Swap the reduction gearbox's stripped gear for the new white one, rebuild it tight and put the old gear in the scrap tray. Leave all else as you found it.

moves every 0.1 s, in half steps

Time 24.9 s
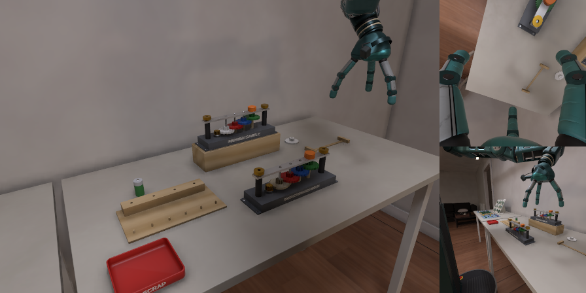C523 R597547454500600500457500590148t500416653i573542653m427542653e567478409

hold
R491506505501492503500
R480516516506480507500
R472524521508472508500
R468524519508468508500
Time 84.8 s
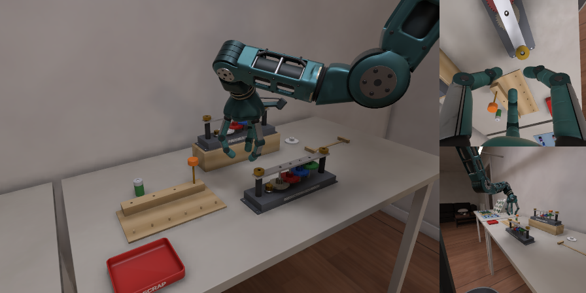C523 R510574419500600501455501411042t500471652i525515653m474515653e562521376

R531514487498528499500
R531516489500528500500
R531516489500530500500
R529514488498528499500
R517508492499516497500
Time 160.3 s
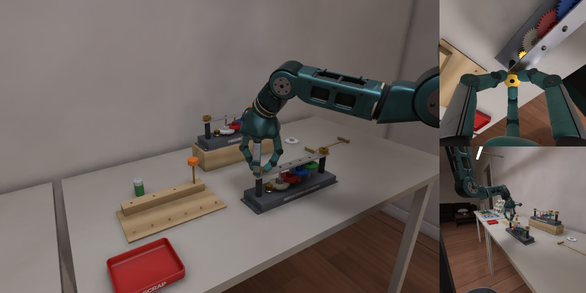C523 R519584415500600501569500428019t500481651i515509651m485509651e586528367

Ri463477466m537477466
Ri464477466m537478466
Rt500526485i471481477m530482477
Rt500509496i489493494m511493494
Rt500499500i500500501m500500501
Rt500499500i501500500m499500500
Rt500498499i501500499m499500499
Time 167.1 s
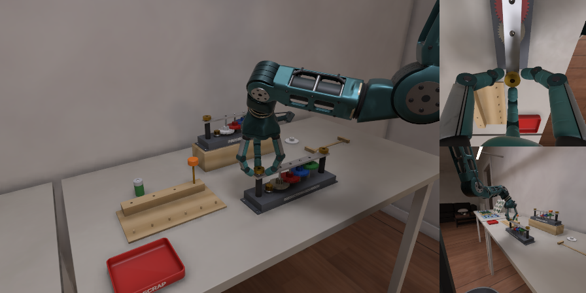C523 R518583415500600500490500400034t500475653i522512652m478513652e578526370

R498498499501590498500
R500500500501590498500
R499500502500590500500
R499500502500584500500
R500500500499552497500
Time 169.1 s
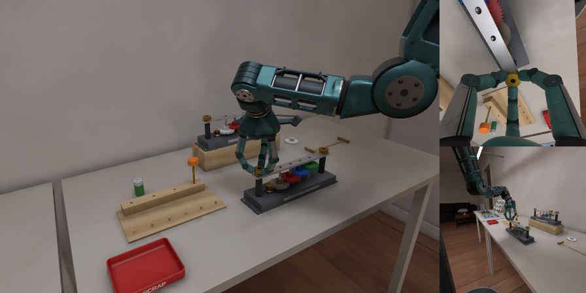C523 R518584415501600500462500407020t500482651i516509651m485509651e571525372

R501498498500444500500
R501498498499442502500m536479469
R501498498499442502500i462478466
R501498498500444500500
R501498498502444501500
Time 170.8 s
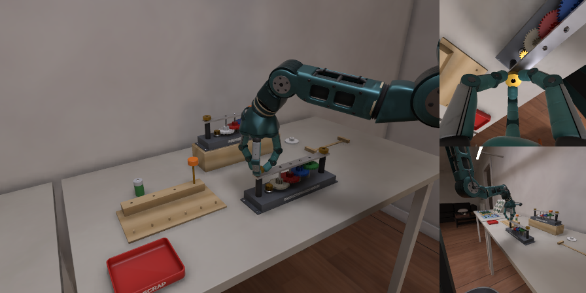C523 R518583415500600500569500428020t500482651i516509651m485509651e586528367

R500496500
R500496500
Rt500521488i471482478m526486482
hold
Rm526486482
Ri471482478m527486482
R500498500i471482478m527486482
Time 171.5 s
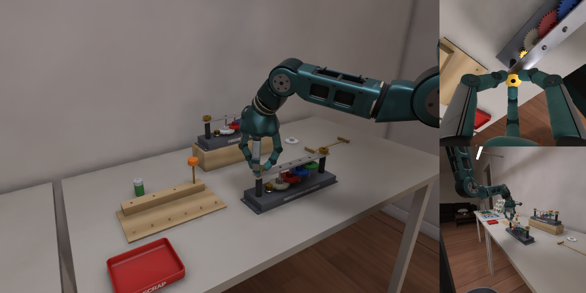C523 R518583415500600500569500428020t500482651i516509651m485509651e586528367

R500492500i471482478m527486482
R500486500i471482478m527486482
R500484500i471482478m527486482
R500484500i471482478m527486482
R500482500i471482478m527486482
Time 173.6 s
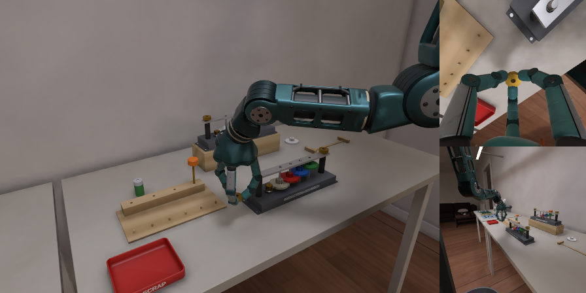C523 R503591394501600500569500428020t500482651i516509651m485509651e579527366

R497546488t501525485i467479472m531485477
R498544490t501528483i464478468m534483473
R498538495t501529482i463477466m536482471
R501530498i462477465m535482471
R500528500t501527484i464478469m533484475
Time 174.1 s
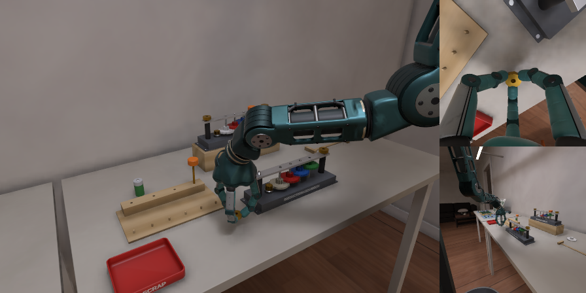C523 R502602392500600500569500428019t500482651i516509651m485509651e577526366

R500528500t501521489i470481477m527488482
R500520500t501520490i472482478m525489484
R500512500t501520490i471482478m526489484
R500508500t501520489i471482478m526489484
R500506500t501520489i472482478m525489484
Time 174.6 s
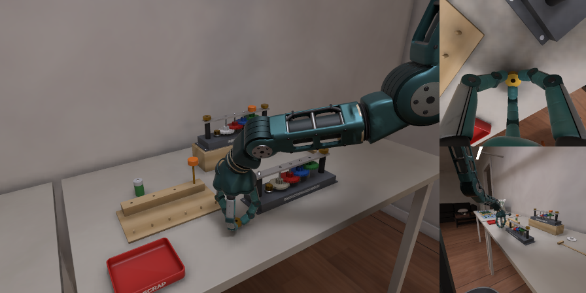C523 R502606392500600500569500428020t500482651i516509651m485509651e575526367

Rt501520490i472482479m525489485
Rt501519490i472482479m524490485
R499500502t501519490i472482479m524490485
Rt501519490i473482479m524490485
Rt501519490i473482479m524490485
R500500500t501519490i473482479m524490485
R500502500t501519490i473482479m524490485
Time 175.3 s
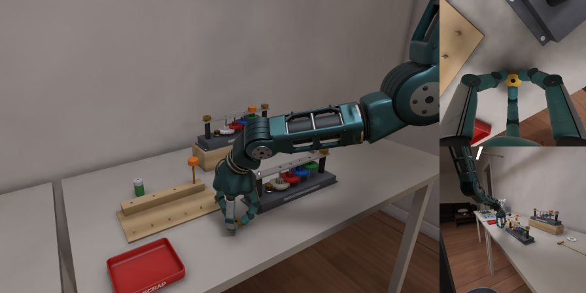C523 R502607392500600500569500428020t500482651i516509651m485509651e575526367

R500504500t501519490i473482479m524490486
Rt501519490i472482479m524490486
R502502501t501519490i472482479m524490485
Rt501519490i472482479m524490485
Rt501519490i472482479m524490485
Rt501522488i469480475m528488482
Rt501526484i465478469m532485476
Rt501528483i464477467m534484475
R500500500t501521488i471481477m527487482
Rt500507497i489493494m510495495
R500498500t500499500i500500501m499500500
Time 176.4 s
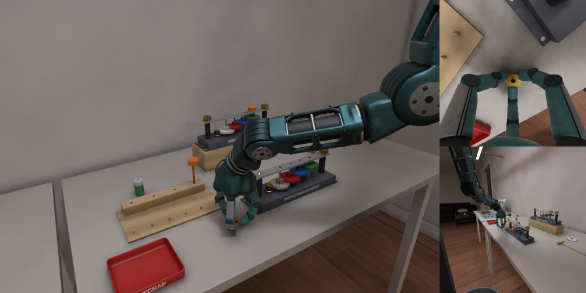C523 R502607392500600500569500428020t500482651i517510651m485509651e574526367

Rt500498500i501500500m499501500
R500500500t500498500i501501500m499501500
Rt500498500i501501499m499501500
Rt500495500i504503500m495503500
R500500500t500494500i506503500m494504500
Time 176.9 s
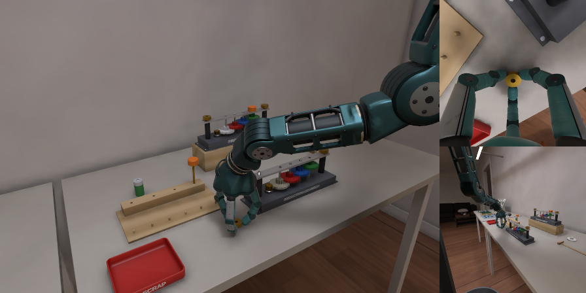C523 R502607392500600500569500428028t500477652i520511652m481511651e575526367

Rt500495501m495503501
Rm497502501
Ri501501501
Rt500499500
hold
Rt500499500
hold
R500498500
R500484500
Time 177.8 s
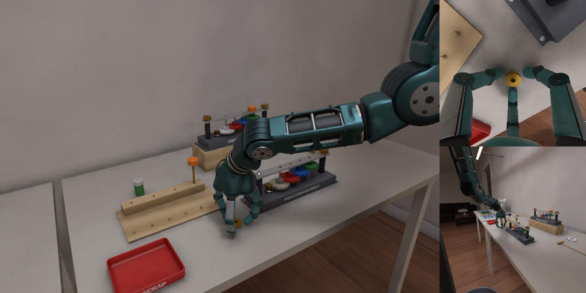C523 R502607392500600500569500428040t500472652i525514653m476514652e575526367

R500468500
R500462500
R502460501500502500500
R508452506500508500500
R511440511500516500500
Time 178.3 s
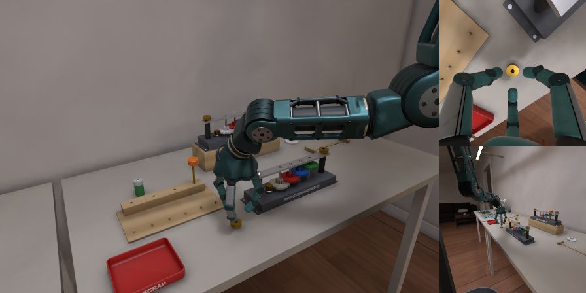C523 R503596393500600500567500426040t500472652i525514653m476514652e578527366

R512436514500520500500
R514440517501520498500
R521454522499522497500
R527468529498524499500
R530474532500526500500
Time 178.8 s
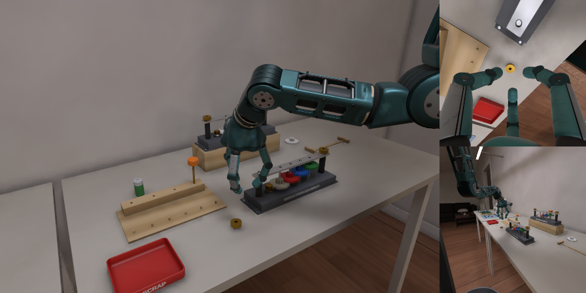C523 R508582398500600499551500414040t500472652i525514653m476514652e581527366

R532476533501528498500
R532476531501526498500
R532478533501526498500
R532486531501528498500
R536494528500532500500
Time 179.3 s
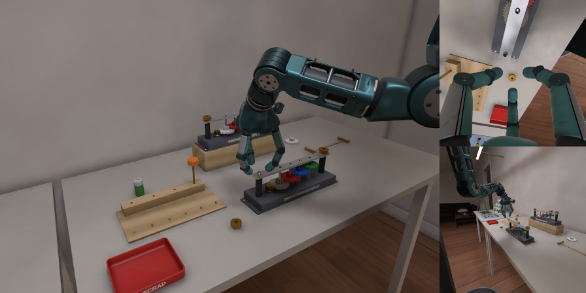C523 R516577407500600500527500404040t500472652i525514653m476514652e582527367

R538498527500532500500
R537498526500532500500
R537498526501532498500
R538500527501532498500
R538500527501532498500
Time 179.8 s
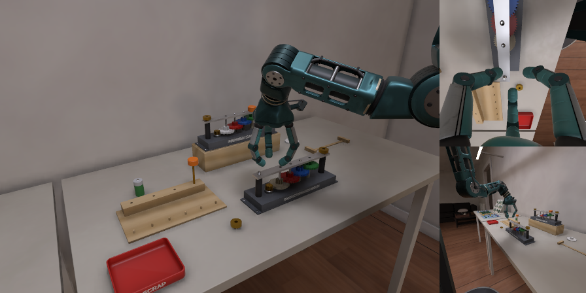C523 R526576414500600500500500400040t500472652i525514653m476514652e584527367

R538500527501532498500
R538500527500532500500
R538500527500532500500
R538500527501532498500
R538500527501532498500
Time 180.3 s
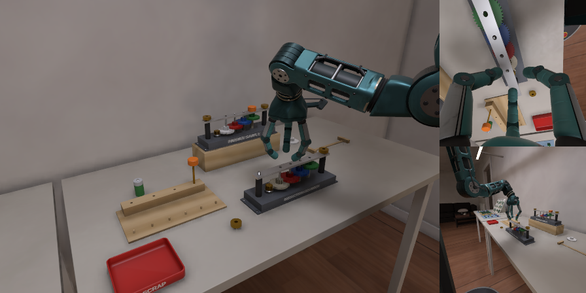C523 R537576422500600500467500406040t500472652i525514653m476514652e585527368

R536498528500532500500
R538498529500532500500
R538500527501532498500
R539500525501532498500
R537500526501532498500
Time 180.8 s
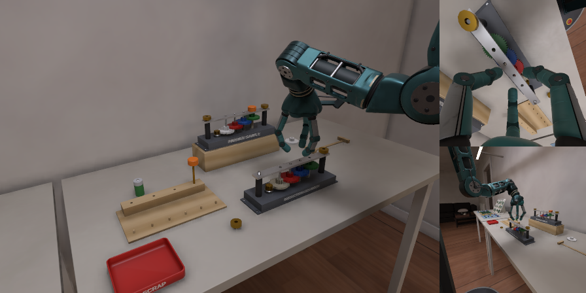C523 R547576429500600500440500420040t500472652i525514653m476514652e585527371

R537500526500532500500
R536500524500532500500
R533502520501530498500
R531504520501528498500
R531504520500528500500
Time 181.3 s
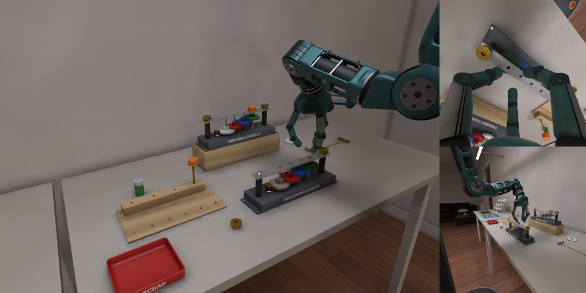C523 R557576436500600500420500440040t500472652i525514653m476514652e584527374

R531502520500528500500
R533502520501528498500
R533502520501528498500
R531504520500528500500
R531504520500528500500
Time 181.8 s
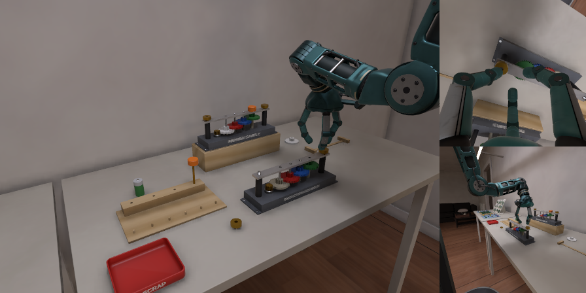C523 R565577441500600500407500464040t500472652i525514653m476514652e583526379

R529504519500526500500
R519502512501516498500
R507500505501506498500
R500500500
hold
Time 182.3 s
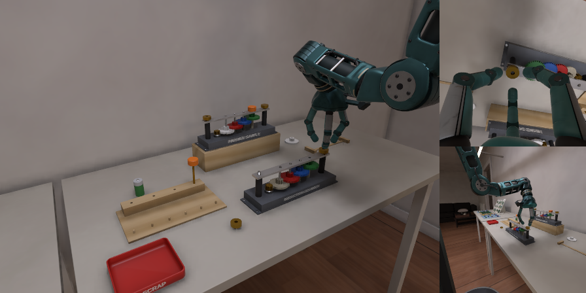C523 R569578444500600500403500476040t500472652i525514653m476514652e583525381

hold
hold
R500508500500508500500t500502500i497498499m502499500
R500516500500516500500t500507498i490494496m508495497
R502518501500518500500t500502499i496498498m503498499
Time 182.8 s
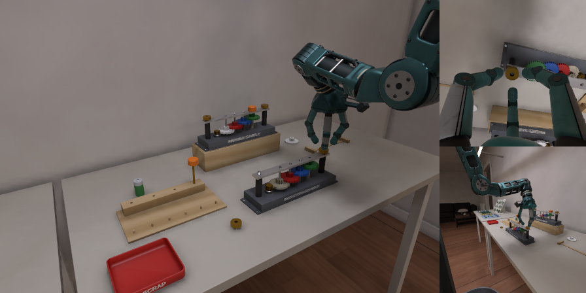C523 R569579444501600500402501480037t500473652i523513652m477513652e582525382

R502518501500518500500t500510497i488493495m512493495
R500514500500512500500t500498501i504502502m497502502
R500508500500508500500
R500506500
R500506500500504500500t500498501
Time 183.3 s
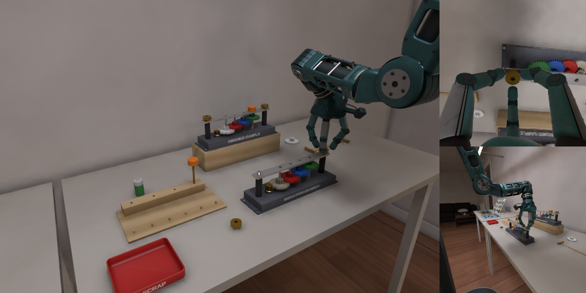C523 R570583444501600500400501492031t500475652i520512652m480512652e582525384

R498506499500504500500
R498506499500504500500
R500504500
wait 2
R500500500
Rt500503500i498499500m502499500
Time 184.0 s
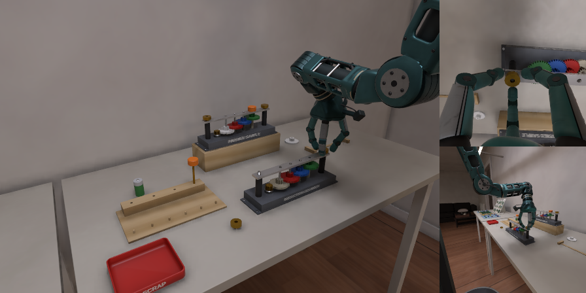C523 R569584444501600500400501494034t500474652i522513652m478513652e582525384

Rt500505500i496498500m504497500
Rt500505500
Rt500505500i496498500m505497500
Rt500501500i499500500m501499500
Rt500513494i485491492m516491491
Rt500521488i475486483m526485482
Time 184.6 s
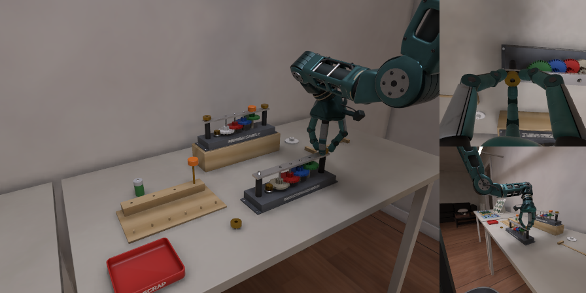C523 R569584444501600500400501494023t500480652i517510652m483510652e582525384

Rt500523486i473485481m529483479
R500498500500498500500t500521488i476486484m526485482
R500498500500478500500t500524487i474485482m528484480
R500498500500458500500i473485481
R500498500500448500500t500524486m529483479
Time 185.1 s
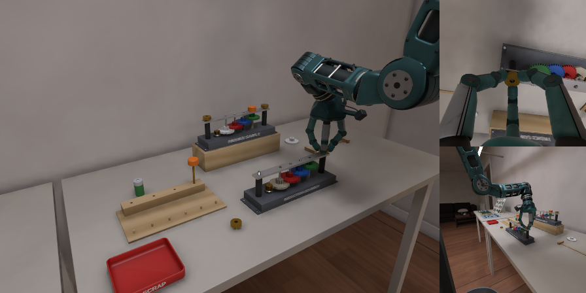C523 R569584444501600500402501478020t500481651i515509651m484509651e583525382

R500498500500446500500
R500498500500446500500
R500498500501446503500
R500498500501446503500m528483480
R500498500500446500500
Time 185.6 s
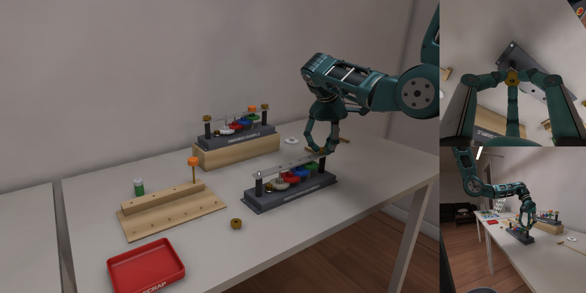C523 R569584444500600500425500433020t500481651i515509651m484509651e587527374

R500496500500448500500
R500496500502448501500
R500498500502446501500
R500498500500446500500
R500498500500446500500
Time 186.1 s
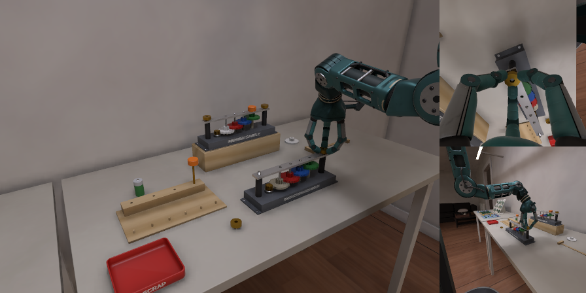C523 R570584444501600500467500406020t500481651i515509651m484509651e591528367

R499498502499446502500
R499498502499446502500
R499496502502450501500
R499496502502470501500i474484481m527483480
Ri474484482m527483480
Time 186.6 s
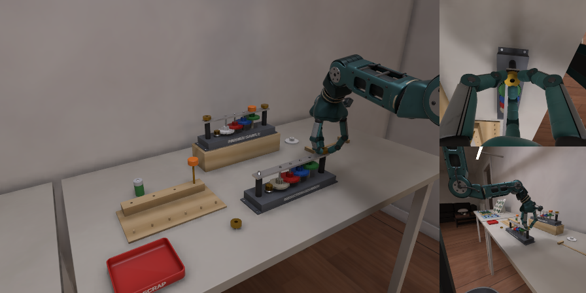C523 R570584444500600500510500400020t500481651i515509651m484509651e592528364

R499498502500498500500t500527483i470482477m531481475
Rt500530481i467480473m534479471
Rt500533478i464478468m537477466
Rt500526485i471482478m530481477
Rt500509496i489493494m511493494
Rt500499500i501500500m499500500
Rt500499500i501501500
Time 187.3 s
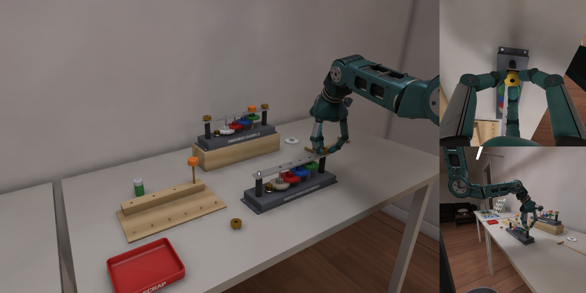C523 R570584444500600500511500401022t500480652i516509651m483510652e592528364

R497498501t500498500i501501500m499501500
Ri501501499m499501499
R500500500t500498499
Rt500499500i500500499
R501500498500506500500
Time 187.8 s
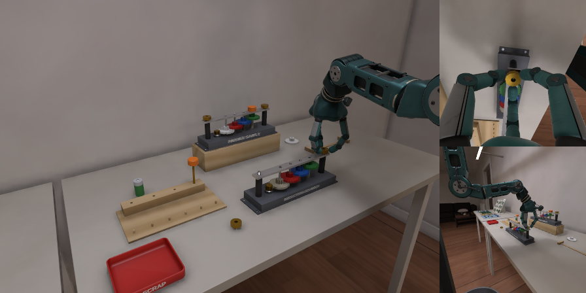C523 R569584444500600500510500401028t500477651i519511651m481511651e592528364

R501502498500536500500
R501502498498568499500
R500500500498584499500t500499500i501500501m498501501
R499500502500588500500t500498500i501501501
R499500502500588500500m498501501
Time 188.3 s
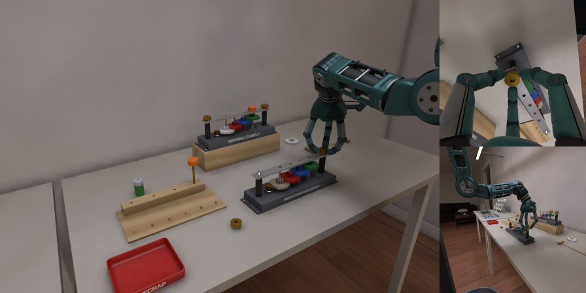C523 R570584444500600500447500415030t500476652i520512651m480512652e590528369

R499500502501586498500i501501501m498501501
R499500502501586498500t500499501i502501501
R498500499500586500500
R498500499497586501500
R499500502498580499500
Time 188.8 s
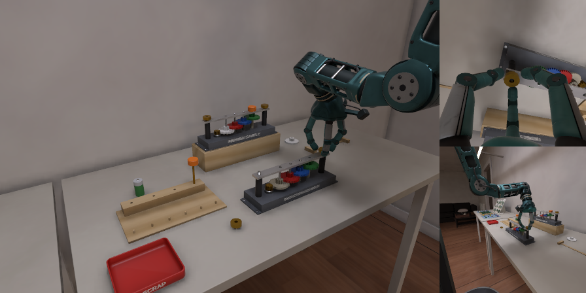C523 R569584444500600500402500480034t500475653i522513652m479512652e583526380

R501498503498550499500
R500498500500518500500
hold
Rt500503500i498499500m502499500
R500500500t500505500i496498500m504498500
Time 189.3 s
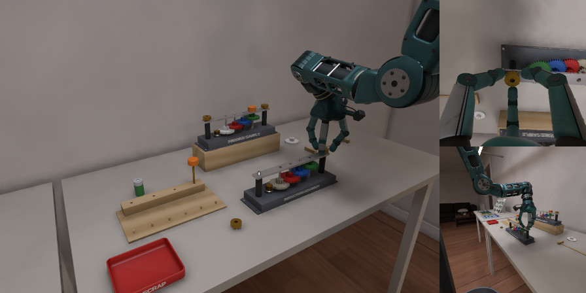C523 R569584444500600500400500495031t500476653i521512652m479512652e582525384

Rt500505500
Rt500505500i496498500m504498500
Rt500506498i493496497m507496497
Rt500515492i482490489m518489489
R500500500500496500500t500521488i475485483m526485482
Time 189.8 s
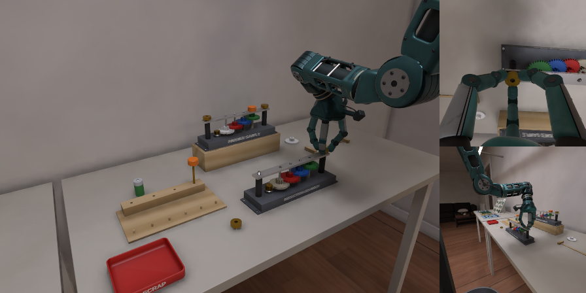C523 R569584444500600500400500494021t500481652i516509651m483510652e582525384

R500500500500478500500i477487485m524486484
R500498500500458500500i477487485m524486484
R500498500500448500500t500521488i476486484m525485483
R500498500500446500500
R500498500500446500500
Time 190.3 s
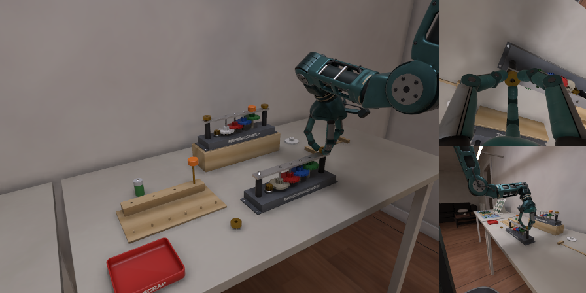C523 R569584444501600500411500455020t500481652i516509651m484509651e584526379

R500498500500446500500
R500498500502446501500t500522488i475485483m526485483
R500498500502446501500t500523487m526485482
R500498500500446500500
R500498500499446502500
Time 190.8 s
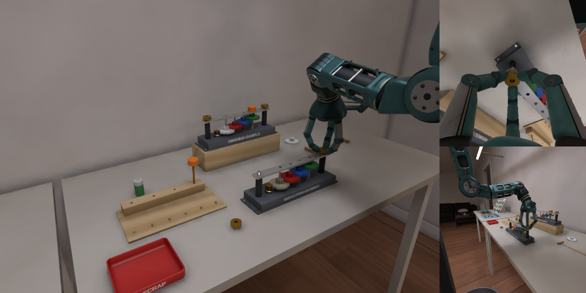C523 R569584444501600500445500417020t500481652i516509651m484509651e588527371

R500498500499448502500
R500498500502448501500
R500498500502446501500
R500498500500446500500
R500498500500446500500
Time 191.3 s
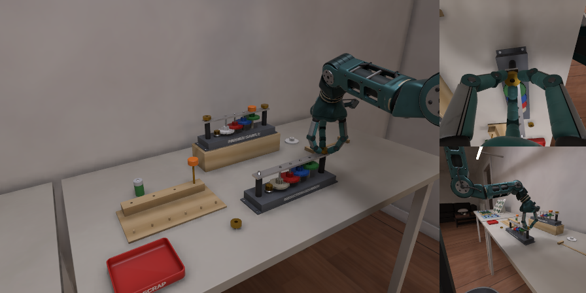C523 R570584444501600500491500400020t500481652i516509651m484509651e592528365

R499498502500450500500i476485483m525485483
R499498502500468500500
Rt500524486i474484481m527484481
Rt500527484i470482477m530481477
Rt500530481i467480473m533480473
Rt500524486i473483480m528483480
Rt500509496i490494495m510494495
Rt500499500i501500500m499500500
